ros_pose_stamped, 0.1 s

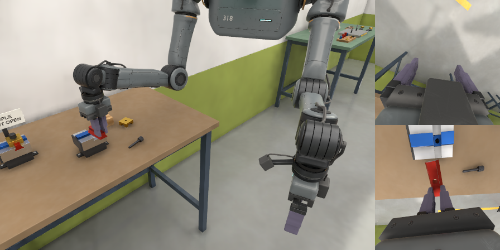R 472 -416 143, -1 0 -100, -95 30 0, 17. L 593 243 146, 0 0 -100, 100 -8 0, 94. Base. Camera 1064 158 644, -79 -32 -53, -37 93 -1
right_pose: {position: {x: 0.4724, y: -0.4165, z: 0.1433}, orientation: {x: 0.591, y: -0.807, z: -0.001, w: 0.003}}
right_gripper: {position: 0.0167}
left_pose: {position: {x: 0.5935, y: 0.2435, z: 0.1455}, orientation: {x: 0.736, y: 0.677, z: 0.000, w: 0.000}}
left_gripper: {position: 0.0940}
base: {forward: 0.0000, left: 0.0000, turn_left: 0.000}

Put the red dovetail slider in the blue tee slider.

right_pose: {position: {x: 0.4752, y: -0.3958, z: 0.1226}, orientation: {x: 0.544, y: -0.839, z: -0.001, w: 0.001}}
right_gripper: {position: 0.0000}
left_pose: {position: {x: 0.5935, y: 0.2434, z: 0.1456}, orientation: {x: 0.736, y: 0.677, z: 0.000, w: 0.001}}
base: {forward: 0.0000, left: -0.0001, turn_left: 0.000}
